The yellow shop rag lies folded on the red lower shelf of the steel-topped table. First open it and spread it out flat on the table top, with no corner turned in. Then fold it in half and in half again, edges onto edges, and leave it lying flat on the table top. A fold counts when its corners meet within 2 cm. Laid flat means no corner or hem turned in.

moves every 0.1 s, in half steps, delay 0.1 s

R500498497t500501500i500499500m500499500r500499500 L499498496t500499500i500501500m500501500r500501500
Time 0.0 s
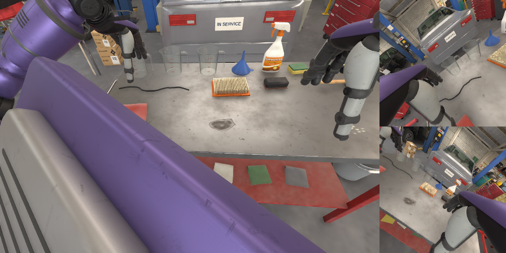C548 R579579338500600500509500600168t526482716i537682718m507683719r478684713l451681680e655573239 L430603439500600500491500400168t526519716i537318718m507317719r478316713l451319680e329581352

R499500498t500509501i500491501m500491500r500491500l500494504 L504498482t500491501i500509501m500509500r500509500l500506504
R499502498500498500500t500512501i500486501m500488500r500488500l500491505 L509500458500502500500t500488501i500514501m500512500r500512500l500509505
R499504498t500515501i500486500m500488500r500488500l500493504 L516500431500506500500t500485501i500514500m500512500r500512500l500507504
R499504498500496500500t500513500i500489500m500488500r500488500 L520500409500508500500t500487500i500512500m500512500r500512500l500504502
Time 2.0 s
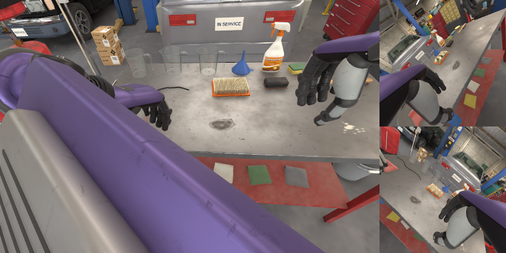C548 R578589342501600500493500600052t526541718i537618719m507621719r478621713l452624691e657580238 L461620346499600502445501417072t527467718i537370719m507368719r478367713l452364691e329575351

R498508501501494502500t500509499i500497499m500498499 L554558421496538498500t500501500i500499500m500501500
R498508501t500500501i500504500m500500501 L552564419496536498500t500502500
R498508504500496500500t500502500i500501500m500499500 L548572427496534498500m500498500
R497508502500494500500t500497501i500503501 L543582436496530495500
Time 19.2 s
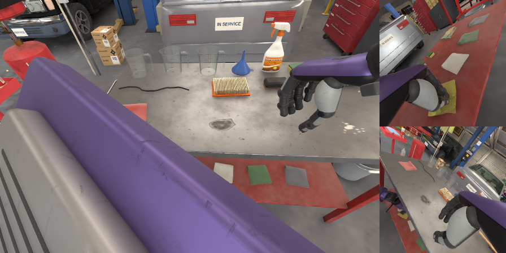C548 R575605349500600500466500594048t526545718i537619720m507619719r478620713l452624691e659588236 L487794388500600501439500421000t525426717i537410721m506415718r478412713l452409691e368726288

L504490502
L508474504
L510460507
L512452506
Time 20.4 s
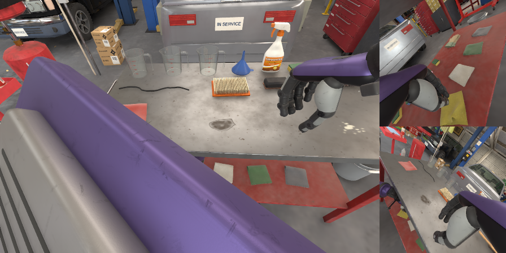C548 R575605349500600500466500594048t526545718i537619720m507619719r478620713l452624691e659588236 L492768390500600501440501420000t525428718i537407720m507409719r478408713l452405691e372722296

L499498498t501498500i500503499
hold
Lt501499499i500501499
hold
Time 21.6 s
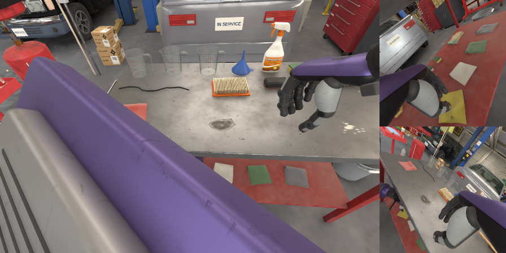C548 R575605349500600500466500594048t526545718i537619720m507619719r478620713l452624691e659588236 L491772390500600500446499416044t527451719i538383721m507379721r478378714l450376692e374722294

L493522498503486500500t499512499i499490499m500496498r500493499l501492499
L490524497503486500500t500504500
L492522496501488502500
L494520499501488502500e505498504
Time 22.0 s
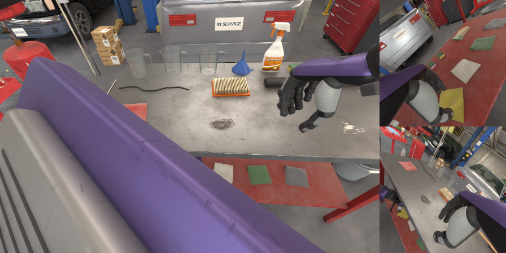C548 R575605349500600500466500594048t526545718i537619720m507619719r478620713l452624691e659588236 L489777390500600500455500411072t526467718i537370720m507369719r478368713l452365691e375725289

L493522498501488502500e498494511
L492524499501488502500e497494512
L492522499500490500500e498496511
L493522498500490500500e504498505
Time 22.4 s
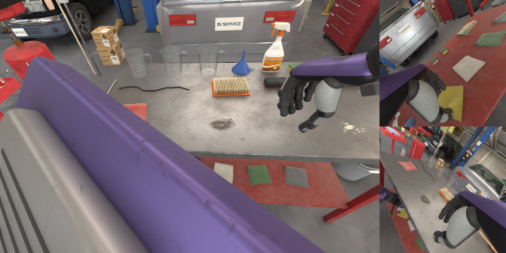C548 R575605349500600500466500594048t526545718i537619720m507619719r478620713l452624691e659588236 L488782389499600501464500407072t526467718i537369720m507369719r478368713l452364691e375725289

L494520499500490500500
L496518498500494500500
L497518500500496500500
L499516498
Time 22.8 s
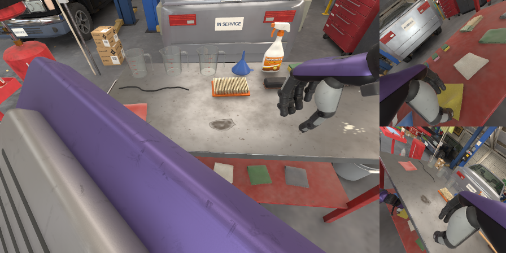C548 R575605349500600500466500594048t526545718i537619720m507619719r478620713l452624691e659588236 L486787389499600500469500405072t526467718i537369720m507369719r478368713l452364691e375725288

L499514498
L499512498
L499512498
L500510500
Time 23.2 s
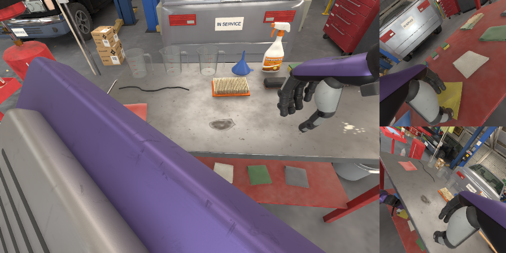C548 R575605349500600500466500594048t526545718i537619720m507619719r478620713l452624691e659588236 L486791389499600500470500405072t526467718i537369720m507369719r478368713l452364691e375726287

L500510500
L499510498
L500510497
hold
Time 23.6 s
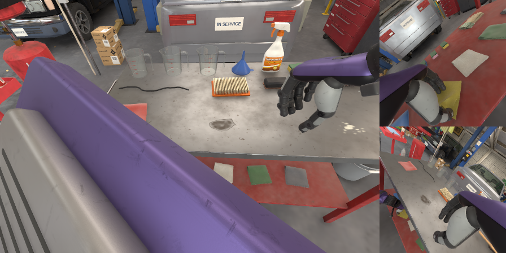C548 R575605349500600500466500594048t526545718i537619720m507619719r478620713l452624691e659588236 L486793389499600500470500405072t526467718i537369720m507369719r478368713l452364691e375726286

hold
hold
L499500498
Lt500494500i500505500m500504500r500505500l500504500
L499500498502500499500t500487500i500513500m500512500r500513500l500512500
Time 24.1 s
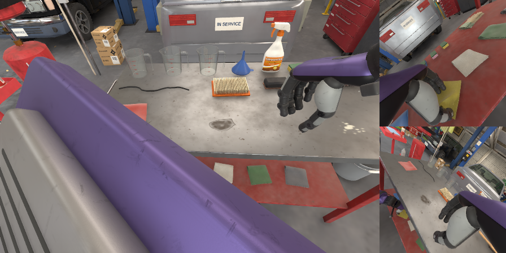C548 R575605349500600500466500594048t526545718i537619720m507619719r478620713l452624691e659588236 L486794389499600500470500405072t526467718i537369720m507369719r478368713l452364691e375726286

L499500498504500499500t500487500m500512500l500512500
Lt500490500i500506500m500511500r500511500l500511500
L500500497t500497500i500505500
Lt500497500
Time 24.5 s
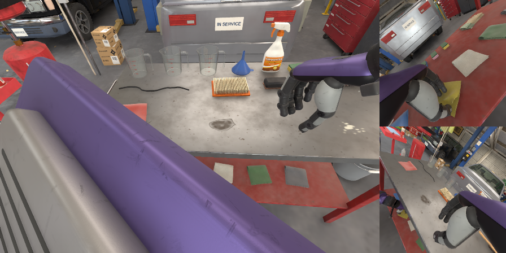C548 R575605349500600500466500594048t526545718i537619720m507619719r478620713l452624691e659588236 L486794389500600502470502405045t526454718i537381720m507383719r478382713l452378691e375727285

Lt500497499i500504499r500505500l500506500
Lt501488497i500507498m500504499r500506500l500506500
L500500500t501484496i500509497m500505498l500506500
Lt501489498i500506499m500504499
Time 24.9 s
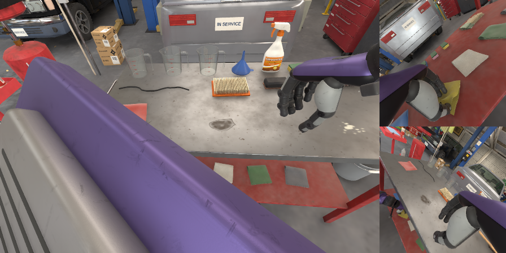C548 R575605349500600500466500594048t526545718i537619720m507619719r478620713l452624691e659588236 L486794389499600502470502405033t527447716i537388718m507386719r478389713l452385691e375727285

Lt500498500i500502500r500502500
Lt499504501i500499501l500501500
Lt499505502r500503500l500502500
Lt499505502i500499501m500500501
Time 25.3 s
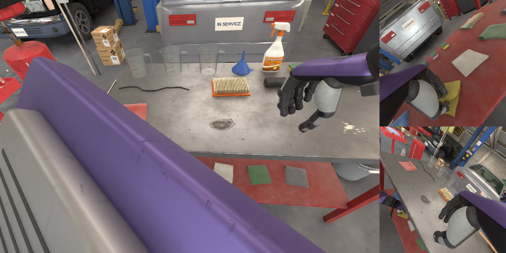C548 R575605349500600500466500594048t526545718i537619720m507619719r478620713l452624691e659588236 L486794389499600502470502405025t527442715i537392718m507389718r478391713l452387691e375726285

Lt500504501i500499501l500502500
Lt500503501m500501501r500501500l500502500
Lr500502500l500502500
hold
Lm500501500l500501500
Lt500499500i500502500m500502500l500501500
L499502498t501491498i500506499m500504499
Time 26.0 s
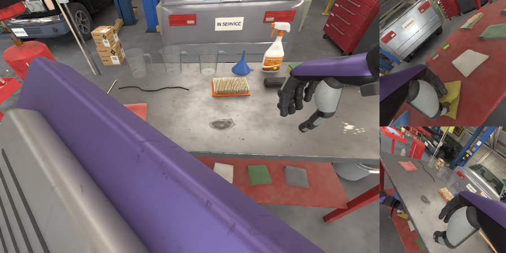C548 R575605349500600500466500594048t526545718i537619720m507619719r478620713l452624691e659588236 L486794389499600502470502405029t526445717i537390719m507390719r478395713l452391691e375726285

Lt501483495i499510497m500506498r500501500
L499504498t502478494i499512497m500507498r500502500l500501500
Lm500505498l500502500
Li500505499m500504499r500502500
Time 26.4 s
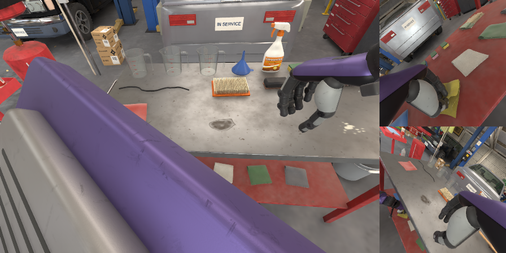C548 R575605349500600500466500594048t526545718i537619720m507619719r478620713l452624691e659588236 L486795389499600502470502405006t528430713i536400717m507395718r478396713l452392691e375727285

Lt501493498i500506498m500504499r500502500l500503500
Lr500503500
Lt501492498m500503500l500503500
Li500507499m500503500r500502500
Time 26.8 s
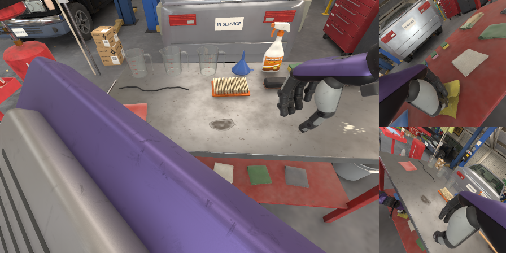C548 R575605349500600500466500594048t526545718i537619720m507619719r478620713l452624691e659588236 L486795389499600502470502405001t528427713i536401717m507399717r478399713l451395691e375727285

hold
L500502500t501491497i500509498m500503499r500502500l500502500
Lt500489496i499509497m500504499r500502500l500503500
Lr500502500
hold
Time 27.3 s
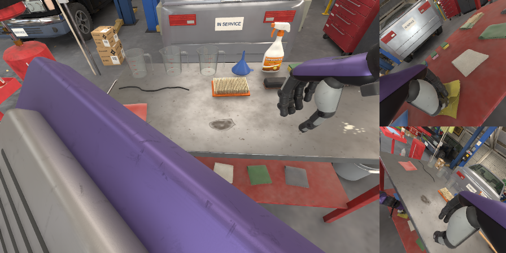C548 R575605349500600500466500594048t526545718i537619720m507619719r478620713l452624691e659588236 L486795390500600502470502405000t528427714i537402718m507401717r478402713l451398691e375727285

Li500509497r500501500
L499502498t501488496m500503499
hold
Lr500501500l500501500
Li499510497
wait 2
L499500498t501487496
L502490499m500503499r500501500
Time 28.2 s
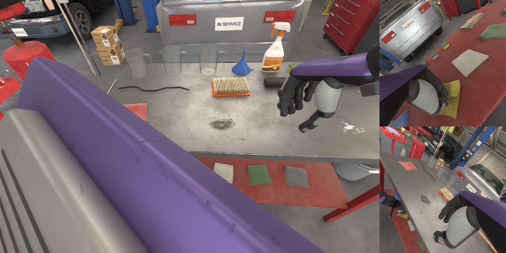C548 R575605349500600500466500594048t526545718i537619720m507619719r478620713l452624691e659588236 L486795390500600502470502405000t528427714i536402718m507403717r478404713l451400691e375727285

L504480502i499510497l500501500
L505470504i499511496m500504499
L505466504t501487495i499512496r500501500e509488526
L505464504498500501500t501486495l500501500e500482540
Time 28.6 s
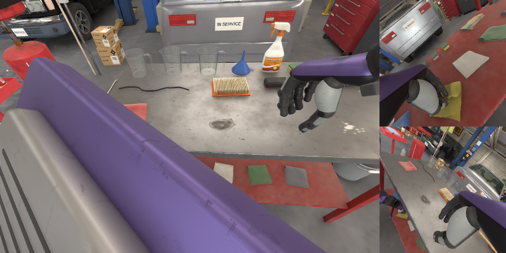C548 R575605349500600500466500594048t526545718i537619720m507619719r478620713l452624691e659588236 L487791390500600502470502405000t528427714i536402719m507404717r478405713l451401691e375726286

L506460505e494476552
L505454504r500501500e500476544
L505448504i500512496e509482533
L510442503e517484527
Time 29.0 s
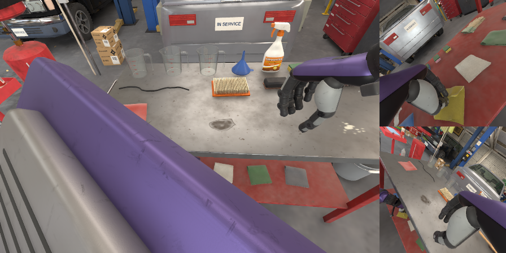C548 R575605349500600500466500594048t526545718i537619720m507619719r478620713l452624691e659588236 L488784391499600503470502404000t528427714i536402719m507404717r478405713l451402691e373723292

L510438503m501504499e519484526
L510442503i499512496l500501500
L506454501
L503476500t501485495
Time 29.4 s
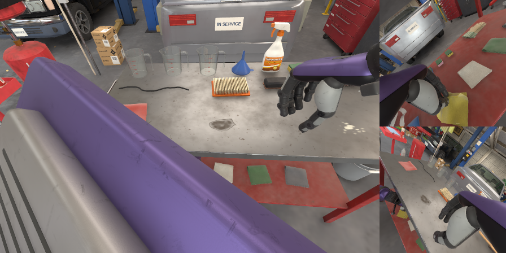C548 R575605349500600500466500594048t526545718i537619720m507619719r478620713l452624691e659588236 L490771392500600502470502405000t528427714i537402719m507405718r478406713l451402691e375721296

Li499512496r500501500
L499498498
Li499513496l500501500
Lm500504498
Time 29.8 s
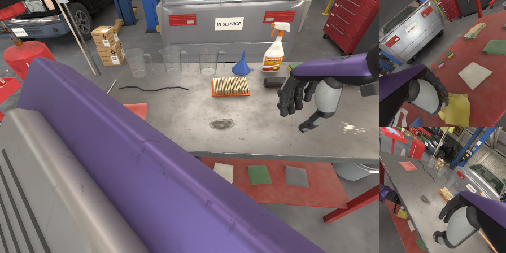C548 R575605349500600500466500594048t526545718i537619720m507619719r478620713l452624691e659588236 L490768392499600502470501405000t528427715i537402719m507405718r478407713l451403691e376720297

Lt501484494
Li499513495r500501500
hold
hold
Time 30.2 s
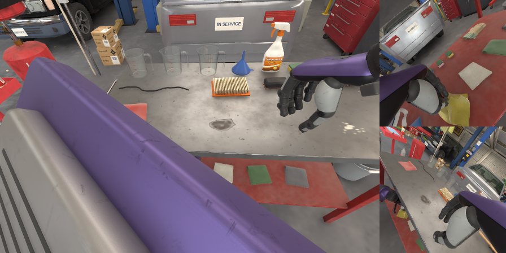C548 R575605349500600500466500594048t526545718i537619720m507619719r478620713l452624691e659588236 L490768392499600502470501405000t528427715i537402719m507405718r478407713l451404691e376720297

hold
hold
hold
hold
hold
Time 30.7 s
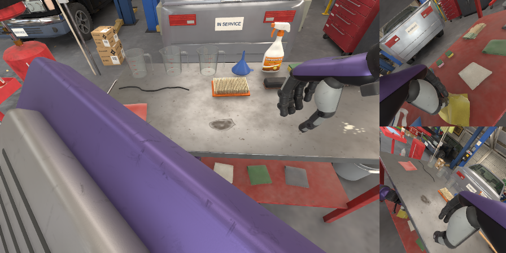C548 R575605349500600500466500594048t526545718i537619720m507619719r478620713l452624691e659588236 L490768392499600502470501405000t528427715i537402719m507405718r478408713l451404691e376720297

hold
L501498494
L503494478
L505490456
L507486435500508500500
L506488421498518501500e477510485
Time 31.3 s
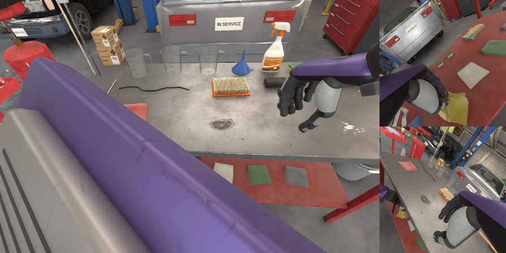C548 R575605349500600500466500594048t526545718i537619720m507619719r478620713l452624691e659588236 L491767387500600502470502405000t528427715i537402719m507405718r478408713l451404691e376722295

L504494425498526501500e468506497
L504496438497532502500e465500506
L502500446494534502500e465496513
L504496448496534501500
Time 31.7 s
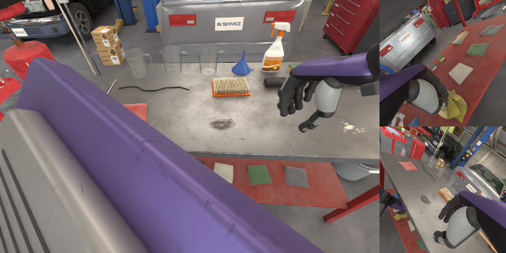C548 R575605349500600500466500594048t526545718i537619720m507619719r478620713l452624691e659588236 L492765373500600503457503410000t528427715i537402719m507405718r478408713l451404691e368724291

L503492436496534501500
L505486419494530499500
L505480409494520499500
L506476404
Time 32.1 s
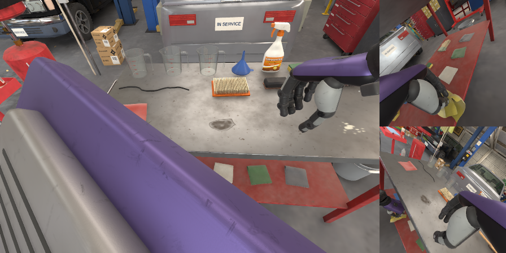C548 R575605349500600500466500594048t526545718i537619720m507619719r478620713l452624691e659588236 L493764358499600503433502425000t528427715i537402719m507405718r478408713l451404691e360725291

L506472404497500502500e511512474
L508470402497496502500e520512473
L507470408495494504500e527510473
L507474415495494504500e531510475
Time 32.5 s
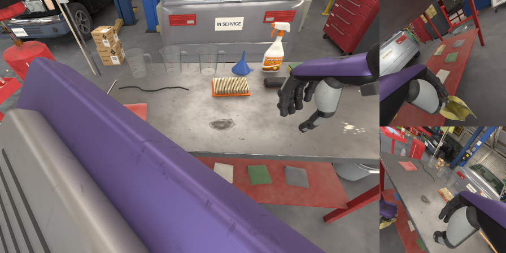C548 R575605349500600500466500594048t526545718i537619720m507619719r478620713l452624691e659588237 L494758340501600503432503427000t528427715i537402719m507405718r478408713l451404691e360728283

L507478435495496504500
L504484452496498505500
L502490476
hold
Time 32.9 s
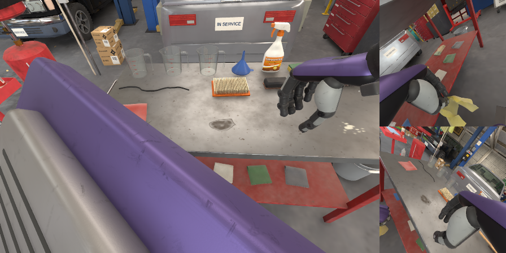C548 R575605349500600500466500594048t526545718i537619720m507619719r478620713l452624691e659588237 L495753323501600502436502423000t528427715i537402719m507405718r478408713l451404691e364731277

hold
hold
L499498498497500500500
hold
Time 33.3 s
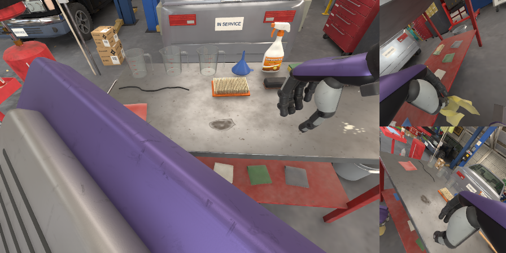C548 R575605349500600500466500594048t526545718i537619720m507619719r478620713l452624691e659588236 L495753322499600501436500424000t528427715i537402719m507405718r478408713l451404691e366731277

L499498498
R500492497 L500494497e502494499
R499484496e497490520 L502486499e504490489
R499476496e496488525 L500478500e507484485
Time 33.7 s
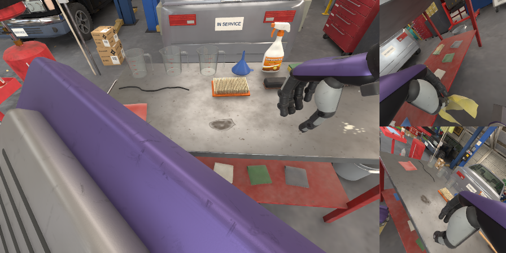C548 R575605349500600500466500594048t526545718i537619720m507619719r478620713l452624691e659588236 L495752322499600500436500423000t528427715i537402719m507405718r478408713l451404691e366730276

R498474497e496482525 L499474498503500500500e505478486
R499468498e497472522 L500468500e503470488
R498460497e495466521 L500460500e505462486
R499452496502500499500e494462522 L499454498e506458488
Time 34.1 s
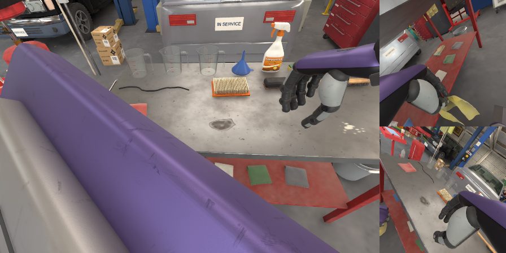C548 R575599349500600500466500594048t526545718i537619720m507619719r478620713l452624691e659585238 L495747322499600501436500423000t528427715i537402719m507405718r478408713l451404691e367726273

R499450496e495462524 L500450497e508458491
R499448496e493462525 L500448497e510458493
R499452498e493460525 L502452499e506458495
R499458498e494462522 L500458500e505458496
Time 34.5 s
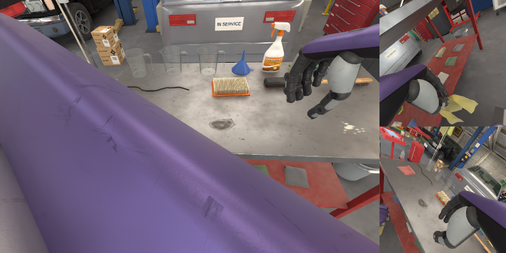C548 R575588349500600501466500594048t526545718i537619720m507619719r478620713l452624691e658577239 L495736322500600501436500423000t528427715i537402719m507405718r478408713l451404691e369717269

R499460498e494464519 L499462498e502458496
R500456497e494462522 L499458498e503458498
R499456496e494462519 L500458497e502458499
R498458497e494462519 L499458498e502458499
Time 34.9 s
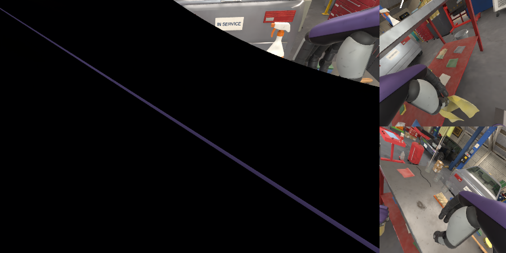C548 R575579349500600500466500594048t526545718i537619720m507619719r478620713l452624691e658569240 L495727322499600501436500424000t528427715i537402719m507405718r478408713l451404691e369708267

R499460498e494464519 L499460498e502458499
R500460497e494464519 L499462498e502458499
R499458496e494464522 L500460497e504458499
R500458497e494464522 L500458497e504458499
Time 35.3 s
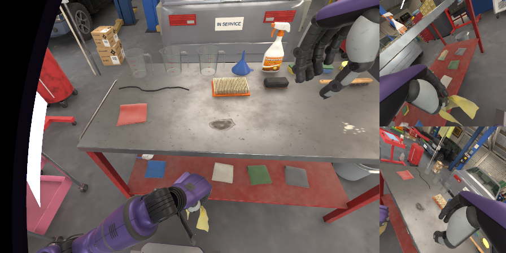C548 R575571349500600500466500594048t526545718i537619720m507619719r478620713l452624691e657561240 L495718322499600501436500423000t528427715i537402719m507405718r478408713l451404691e370699266

R499458498e494464522 L500458497e503456500
R499460498e493462520 L499462498e500456500
R498456497e494460522 L499458498e503456500
R498456497e492462523 L500456497e504456502
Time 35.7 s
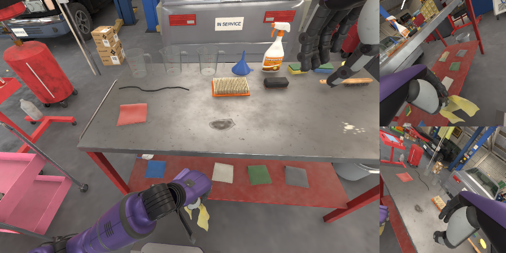C548 R575562349500600500466500594048t526545718i537619720m507619719r478620713l452624691e657553240 L495710322499600501436500423000t528427715i537402719m507405718r478408713l451404691e370690264

R500458497e494464522 L502458499e504456502
R500460497e494464522 L500460500e503456500
R500456497e493462525 L499456498e504456502
R498454497e493462525 L499456496e504456502
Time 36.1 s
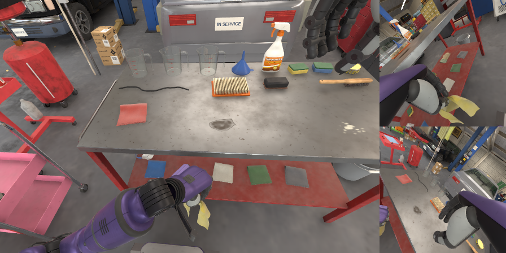C548 R575553349500600500466500594048t526545718i537619720m507619719r478620713l452624691e657545240 L495701322499600501436500424000t528427715i537402719m507405718r478408713l451404691e370681263

R498458497e493464525 L499458496e504456502
R500460497e492464523 L500460497e503456500
R500458497e493464525 L500458500e504456502
R500456497e493464525 L499458498e505456504
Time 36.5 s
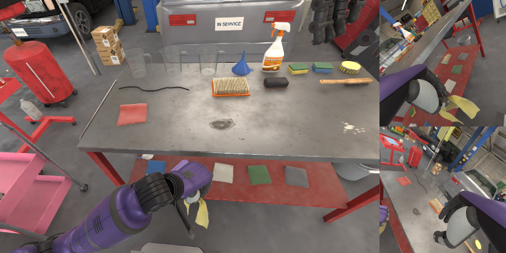C548 R575544349500600500466500594048t526545718i537619720m507619719r478620713l452624691e656536241 L495692322499600501436500423000t528427715i537402719m507405718r478408713l451404691e371672261

R498460497e493464525 L500460497e504458502
R498458497e492464526 L500460497e504458502
R499458498e492466526 L500460497e505458504
R500458497e493466528 L500458497e505458504
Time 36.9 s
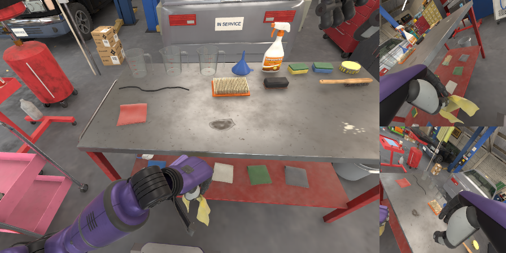C548 R575536349500600500466500594048t526545718i537619720m507619719r478620713l452624691e656528241 L495683322499600501436500423000t528427715i537402719m507405718r478408713l451404691e371664260

R499460496e491468529 L499460496e505458504
R498458497e491466529 L499460498e505458504
R498460497e491466529 L499460498e505458504
R499460498500500500500e491468529 L499460498e505456504
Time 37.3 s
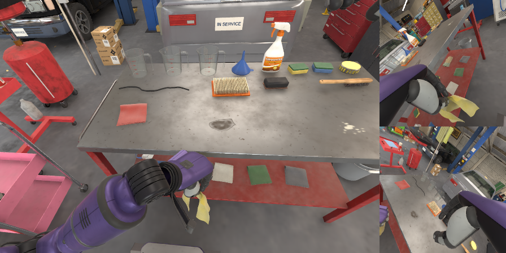C548 R575527349500600500466500594048t526545718i537619720m507619719r478620713l452624691e656521242 L495674322499600501436500423000t528427715i537402719m507405718r478408713l451404691e372655258

R500456497e491466532 L500458497e506456505
R500458497e491468532 L500460497e508456504
R499458496e490468530 L500460497e507456502
R499458496e490468530 L498460497e507456502
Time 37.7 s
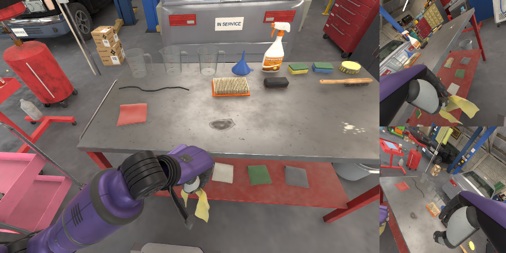C548 R575518349500600500466500594048t526545718i537619720m507619719r478620713l452624691e656513243 L495665322499600501436500423000t528427715i537402719m507405718r478408713l451404691e372647257

R500456497e489468533 L499458498500500500500e507458502
R499460498e489472533 L500460497e507458502
R498468497e491474532 L500466497e506458501
R499474496e491478529 L500474497e504462499
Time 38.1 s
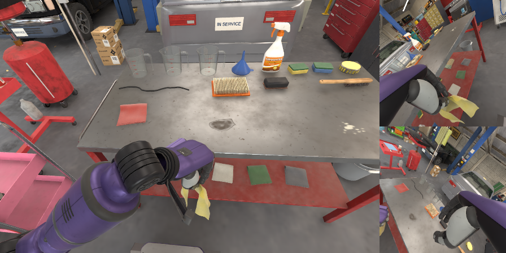C548 R575510349500600500466500594048t526545718i537619720m507619719r478620713l452624691e655506244 L495657322499600500436500423000t528427715i537402719m507405718r478408713l451404691e373638255

R499478496e491488532 L500480497e506474501
R500484497e489500536 L499486498e508486501
Re489508536 Le508494504
L499496498
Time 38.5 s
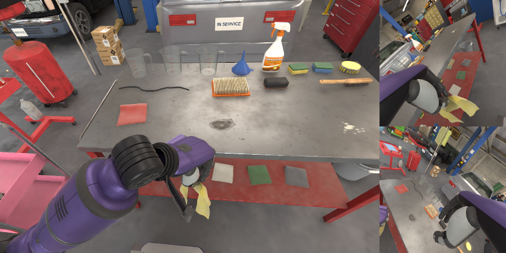C548 R575505349500600501466500594048t526545718i537619720m507619719r478620713l452624691e655503245 L495653322499600500436500423000t528427715i537402719m507405718r478408713l451404691e374633252

hold
hold
hold
R495518496498502504500 L488486497
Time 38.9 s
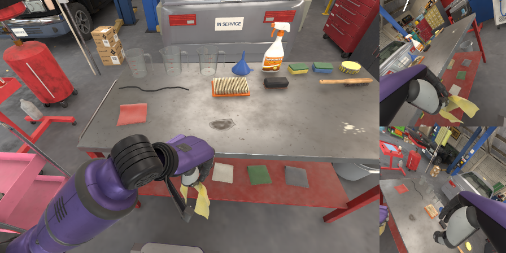C548 R575505349500600500466500594048t526545718i537619720m507619719r478620713l452624691e655503246 L495653322499600501436500423000t528427715i537402719m507405718r478408713l451404691e374633251

R492544496497506510500 L473470500
R488570494496508515500 L458456501
R487582492496508518500 L450448500
R487594492495510521500 L443442500498500501500e476490542
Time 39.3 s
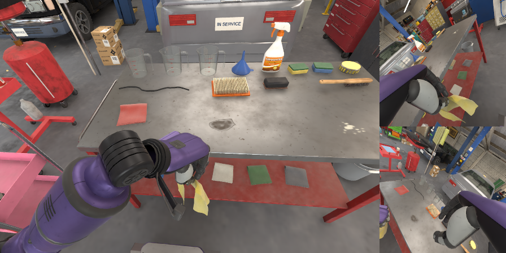C548 R573514349494600498469500595048t526545718i537619720m507619719r478620713l452624691e657507241 L490647322500600501436501423000t528427715i537402719m507405718r478408713l451404691e371633252

R485598493495512524500 L441440504e459480580
R484600495495512524500 L441440504e447468606
R482600493497512522500 L444440504e444458616
R480598490497512522500 L449436505495502504500e449450620
